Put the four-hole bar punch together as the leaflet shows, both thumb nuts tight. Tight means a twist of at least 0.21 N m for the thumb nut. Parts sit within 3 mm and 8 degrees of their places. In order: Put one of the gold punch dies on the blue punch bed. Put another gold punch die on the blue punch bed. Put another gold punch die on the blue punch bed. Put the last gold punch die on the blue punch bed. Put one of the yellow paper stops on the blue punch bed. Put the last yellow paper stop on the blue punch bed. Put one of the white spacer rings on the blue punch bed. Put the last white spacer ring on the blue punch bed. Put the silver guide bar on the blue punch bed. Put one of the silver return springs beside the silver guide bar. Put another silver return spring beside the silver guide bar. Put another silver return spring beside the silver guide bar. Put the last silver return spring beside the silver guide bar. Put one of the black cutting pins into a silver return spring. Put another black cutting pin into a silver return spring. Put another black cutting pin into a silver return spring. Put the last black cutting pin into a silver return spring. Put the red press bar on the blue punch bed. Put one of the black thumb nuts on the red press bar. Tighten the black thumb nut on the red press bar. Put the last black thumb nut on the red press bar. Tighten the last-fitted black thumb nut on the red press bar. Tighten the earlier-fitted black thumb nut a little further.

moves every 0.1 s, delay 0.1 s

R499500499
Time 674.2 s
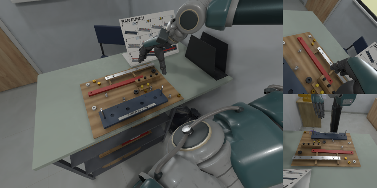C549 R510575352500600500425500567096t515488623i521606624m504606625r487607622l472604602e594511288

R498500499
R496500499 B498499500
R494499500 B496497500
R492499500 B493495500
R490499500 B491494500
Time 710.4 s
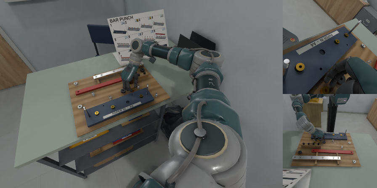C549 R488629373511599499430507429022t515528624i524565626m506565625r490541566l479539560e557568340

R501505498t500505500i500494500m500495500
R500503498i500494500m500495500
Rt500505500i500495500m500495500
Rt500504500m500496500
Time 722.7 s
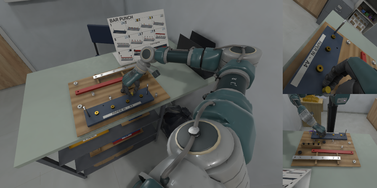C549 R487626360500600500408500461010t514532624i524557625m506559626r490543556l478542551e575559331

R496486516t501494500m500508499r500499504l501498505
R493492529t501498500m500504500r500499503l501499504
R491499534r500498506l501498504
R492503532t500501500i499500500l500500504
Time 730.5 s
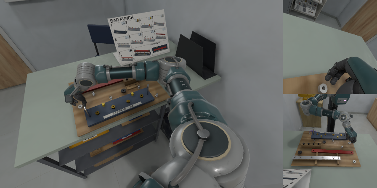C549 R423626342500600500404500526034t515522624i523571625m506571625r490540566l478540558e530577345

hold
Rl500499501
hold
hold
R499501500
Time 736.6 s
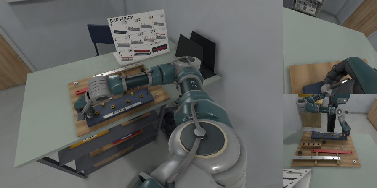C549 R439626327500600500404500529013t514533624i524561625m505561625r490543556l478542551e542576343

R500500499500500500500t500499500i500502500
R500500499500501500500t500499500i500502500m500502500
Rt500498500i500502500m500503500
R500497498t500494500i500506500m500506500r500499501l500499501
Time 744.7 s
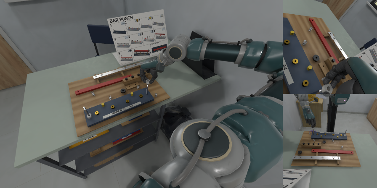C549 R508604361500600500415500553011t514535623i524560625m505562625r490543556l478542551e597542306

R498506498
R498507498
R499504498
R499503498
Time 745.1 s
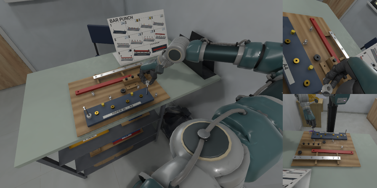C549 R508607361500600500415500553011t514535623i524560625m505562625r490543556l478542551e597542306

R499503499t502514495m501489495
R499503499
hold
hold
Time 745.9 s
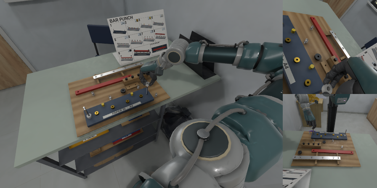C549 R508608361500600500415500553012t515534623i524560624m506562625r490543556l478542551e597542306

R500522498
R500525498
R500528499t503516495m500491497
R500522498
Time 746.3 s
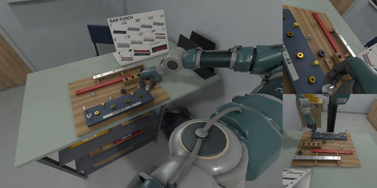C549 R508617361500600500415500553012t514533623i524559624m506562624r490543556l478542551e596543308

R500519498
R499516498m499490495
R500513498
R500508498t502512497i498495499m500492497
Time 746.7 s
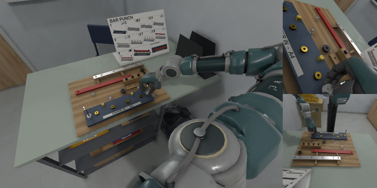C549 R508625361500600500415500553012t515534623i524560624m506562624r490543556l478542551e594543311

R500504498500499500500t500504499i499498499m501498499
Rt500499500i501500500m501501500
R500500498500500500500t500499500i500501500m500501500
R499499498500501500500t500498500i500502500m500502500
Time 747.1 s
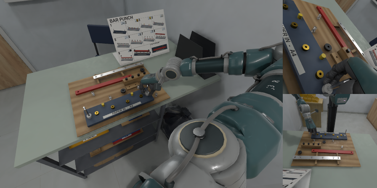C549 R508627361500600500415500552015t514532624i525561625m506563625r490543556l478542551e594544312

Rt500498500i500502500m500502500
R499497499t500494500i500506500m500505500r500499501l500499501
R500489499t501492500i500508500m500508500r500500503
R500478499t501497500i499503500m500502500r500499504l501498505
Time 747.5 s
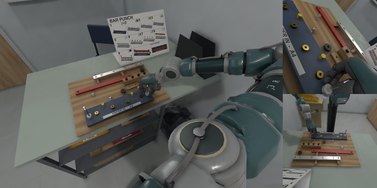C549 R508626361500600500415500553023t514528624i524566625m506568625r490542557l478542551e594544312

R499463500500502500500t501494500i499506500m500505500r500497504l501499503e506499490
R496454502500505500500t500494500i500506500m500504500r500498506l501499506e507501490
R488454511500507500500
R479462522500509500500l501499504
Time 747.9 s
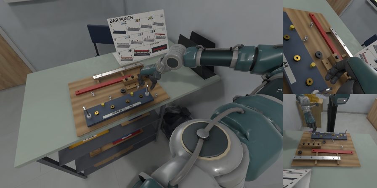C549 R507610362500600500418500557037t515521624i524573625m506574625r490540563l478540557e596543308

R470472534500510500500i500501501r500500502l500500502
R465480540500510500500l500500501
R463488543500510500500
R462495543500510500500
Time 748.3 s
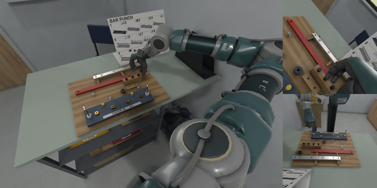C549 R495599377500600499426500568041t515519624i524575626m506575625r490540566l478539559e588549320

R463501543501510500500
R464507542501510500500
R465514541501510500500e454518527
R466520540501510500500e453516523
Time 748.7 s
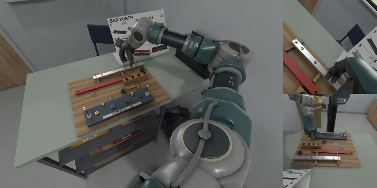C549 R480601395500600498437501578041t515519624i524575626m506575625r490540566l478539559e570558335

R469528536502510500500e456516518
R473535531502510499500
R481537523502509499500
R488534515501507500500
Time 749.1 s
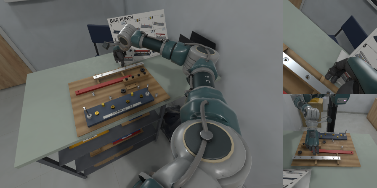C549 R467613409500600499449501586041t515519624i524575626m506575625r490540566l478539559e552565342

R495527507501505500500
R498519502
R500509499
R500503498
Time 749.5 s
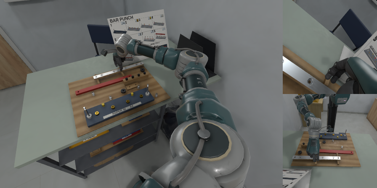C549 R465624413500600499454501589041t515519624i524575626m506575625r490540566l478539559e545570344

hold
hold
R501502499501501500500
R501505499
R501507499501501501500
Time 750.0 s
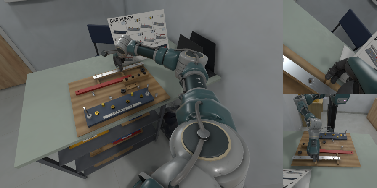C549 R465624413500600500454500589041t515519624i524575626m506575625r490540566l478539559e545571344

R500508499t500502501i500496500m500498501
R500506499t500504501i500494500m500496501
R500504498t500504500i500494499m500495500
Rt500505500i500493500m500494500
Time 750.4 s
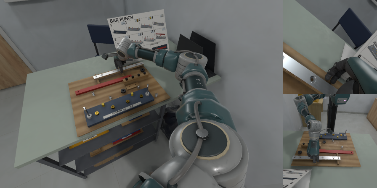C549 R465628413499600501455499589037t515521625i524572626m506573626r490540566l478539559e545572343

Rt500505500i500494500m500494500
Ri499500500m500495500
Rt500505500i500501500m500494500
Rt500506500m500494500
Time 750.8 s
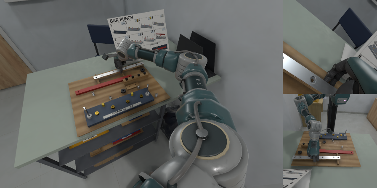C549 R465628413499600501455499589026t515525625i524566626m506566626r490540566l478539559e545572343

Rt500506500i500501500m500499500
Rt501512497i499494498m500494497r500500499l501500499
Rt502523492i498488497m499489495r500500497l501500497
Rt504531487i498484495m499483492
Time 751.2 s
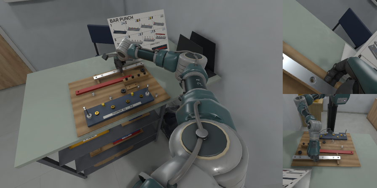C549 R465628413499600501455499589023t515528625i524567625m507565626r490540565l479539559e545572343

Rr500500497
Rt503531487i498485495m499482492r500500497l500500498
Rt503530488l501500498
R500498499r500500497l501501498
R500497499m499483493r500501497l500501498
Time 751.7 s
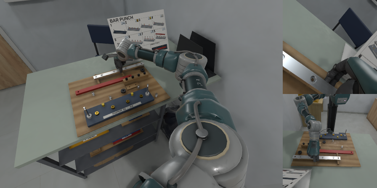C549 R465628413499600501455499589020t515530624i523565625m506564625r490540561l479539555e545572343

R500495499
R500492498r500501498l500500498
R500488498500500500500
R500486498r500501498l500501498
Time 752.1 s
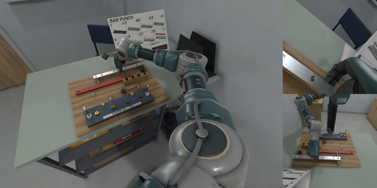C549 R465627413499600501455499589020t515529624i523565625m506564626r490541558l479540553e545572343

R500488499
R500491499
Rr500502499
hold
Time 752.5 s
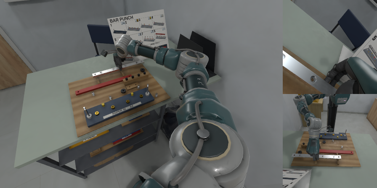C549 R465623413499600500455499589020t515529624i523565625m506564626r490542556l478541551e546570343

hold
R500489496
R500478492
R502468483
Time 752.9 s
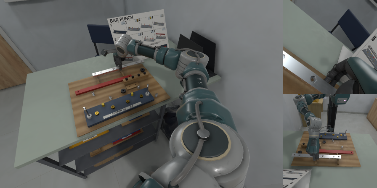C549 R465622412500600500455500589020t515529624i523565625m506564626r490543556l478541551e546570343

R504465472
R505467461500499500500e520486496
R506471455t502530487m499483492e523486494
R506477450
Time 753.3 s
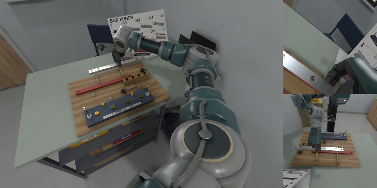C549 R466609402499600501455499589020t515529624i523565625m506564626r490543556l478541551e553565342

R506482448
R506487447499499500500
R506491446
R507495445
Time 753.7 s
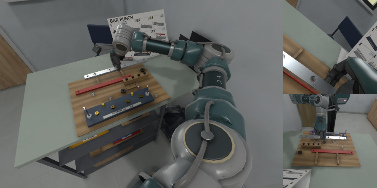C549 R469601382499600501454499589020t515529624i523565625m506564626r490543556l478541551e562561339

R507498445
R506502447
R505505450499499500500
R504507457
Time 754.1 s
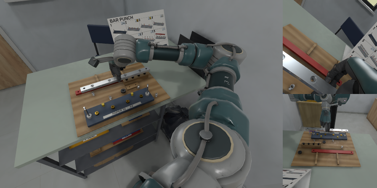C549 R472600360499600501454499589020t515529624i523565625m506564626r490543556l478541551e567560337

R504507465
R502508476
R501508485
R500505492
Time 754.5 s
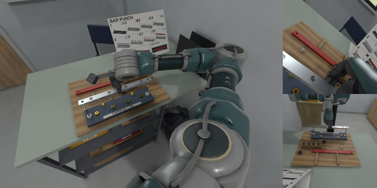C549 R473604346499600501453499588020t515529624i523565625m506564626r490543556l478541551e568560336

Rt501530488
hold
R500499499
hold
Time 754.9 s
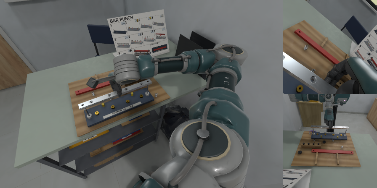C549 R473605344499600500453499588020t514529624i523564625m506564626r490543556l478541551e568560336

hold
hold
R500499499
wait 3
R499501499501502500500t504530489i499486496m499482492
R499503499501503501500
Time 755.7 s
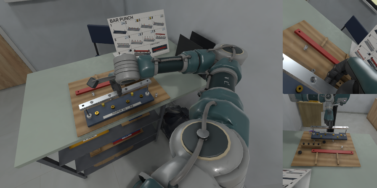C549 R473605344499600500453499588020t513529624i523564625m506564626r490543556l478541551e568560336

R499504498
R500503498501501500500
R500503497
R501502496
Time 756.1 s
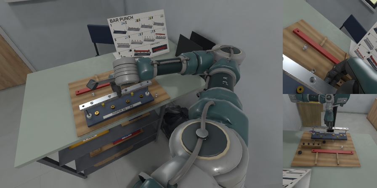C549 R473607344498600501456498590020t514529624i523564625m506564626r490543556l478541551e567561336

R500502497
R500502500
R500502500
R500501498
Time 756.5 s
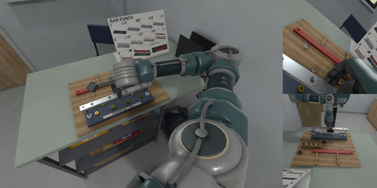C549 R473609344498600501456498590020t514529624i523564625m506564626r490543556l478541551e567562336

hold
R500499498
hold
hold
R500499499499500501500
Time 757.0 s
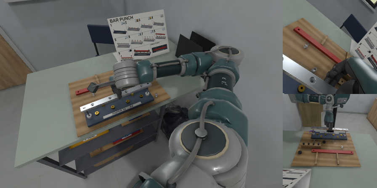C549 R473610344498600501456498590020t514529624i523564625m506564626r490543556l478541551e567562336

R501499500498500502500
R501500500
R501500500
R499500499
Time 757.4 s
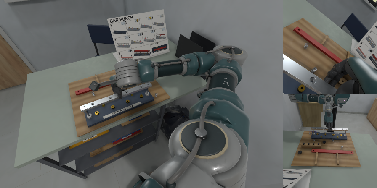C549 R473610344497600499456499590020t514529624i523564625m506564626r490543556l478541551e568561336

R498500498
R499501497500500501500
R501500497
R501500498
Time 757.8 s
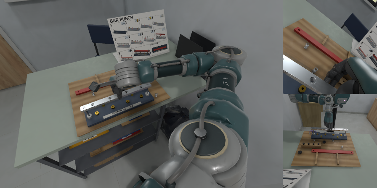C549 R473611344496600499456499590020t514529624i523564625m506564626r490543556l478541551e568562336

R500501499
hold
hold
hold
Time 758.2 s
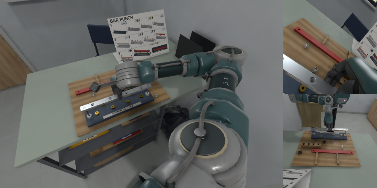C549 R473611344496600499456499590020t514529624i523564625m506564626r490543556l478541551e569561335

Rt504531488
hold
R500499499
R500499499501500499500
R499500499
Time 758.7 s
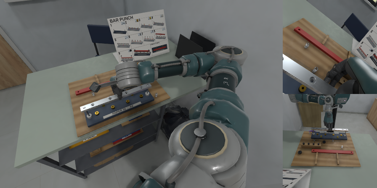C549 R473611344496600499456499590020t514529624i523564625m506564626r490543556l478541551e569561335

hold
R500501499
R502501499
hold
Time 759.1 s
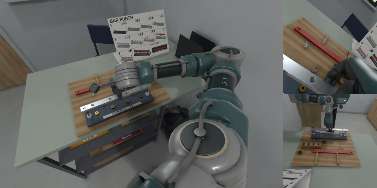C549 R473612344497600500456499590020t514529624i523564625m506564626r490543556l478541551e568562336

R501499497
R500500497
R499500499
R499499499500500499500
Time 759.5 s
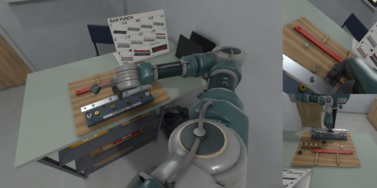C549 R473612344497600500456498590020t514529624i523564625m506564626r490543556l478541551e568562336

hold
hold
hold
R500502499
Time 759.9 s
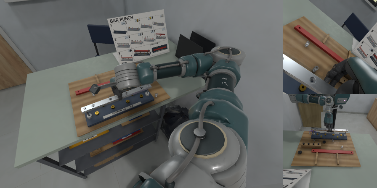C549 R473612344498600500456499590020t514529624i523564625m506564626r490543556l478541551e568562336

R500506499
R500509499500500501500
R500509499
R501508498
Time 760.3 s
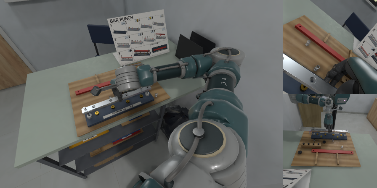C549 R473615344497600500456499590020t514529625i523564625m506564626r490543556l478541551e568563336

R500506498
hold
hold
hold
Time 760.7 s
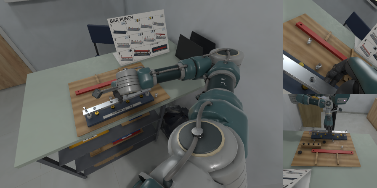C549 R473618344497600500456499590020t514529624i523564625m506564626r490543556l478541551e568563336

hold
R501502499
R501506499
R501509499
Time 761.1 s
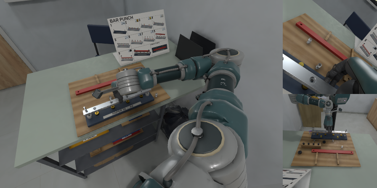C549 R473619344497600500456499590020t514529624i523564625m506564626r490543556l478541551e568563336

R500509499
R500507499
R500505499
hold
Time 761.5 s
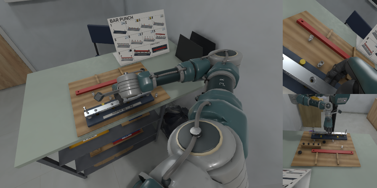C549 R473623344497600500456499590020t514529625i523564625m506564626r490543556l478541551e568564336

hold
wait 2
R500500499501499499500
R500503498t503524492i499489496m500487494
Rt501508498i500496499m500495498
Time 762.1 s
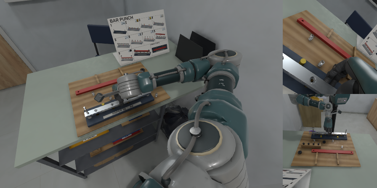C549 R473623344497600500455498589020t514529625i523564625m506564626r490543556l478541551e568565336

Rt500499500i500501500m500501500
hold
Rt500499500i499502500m499502500
Rt500498500i500502500m500502500
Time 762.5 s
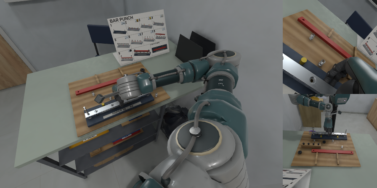C549 R473624344497600501455498589024t515526625i524566625m506566626r490543556l478541551e568565336

R499498499500499500500t500500499i500501500m500501500
R499491499500497500500
R499483500500492500500t500501500i500499500r500498502l500499501
R494482504500482499500
R488487509500472499500t500501500m500499499r500497503l501498505
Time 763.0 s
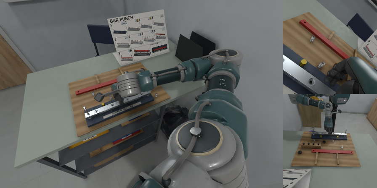C549 R473621344497600500450499587026t515526624i524567625m506567626r490543556l478541551e569563335

R483492513500467499500r500499506
R482497515500466500500t500501500r500499505
R482501515501465500500t500501500l500500502e495497504
R482504515501465500500r500500502l500500502e490502506
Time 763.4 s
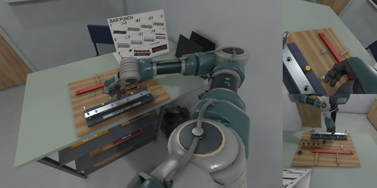C549 R467617350500600499418500557024t515527624i524566625m506566625r491540562l479539556e570561335

R483508514501466500500r500500502e485507508
R486514511500467500500l500500502e481509509
R490514507501473501500r500500502l500500502e484508507
R495512503501482501500
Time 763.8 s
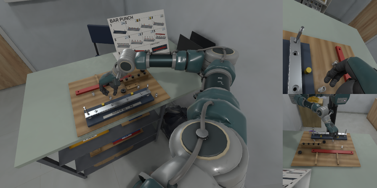C549 R460621356500600500401500511023t515528624i524566625m506566625r491540564l479539558e564563338

R499507500501491500500
hold
R500500499500499500500
hold
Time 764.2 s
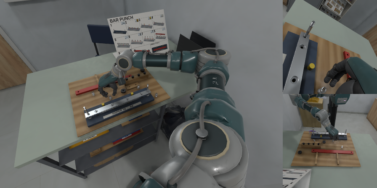C549 R459624357500600501400500494023t515528624i524566625m506566625r491540566l478539560e561565339

hold
R499502498
R498505498500501499500
R499508499
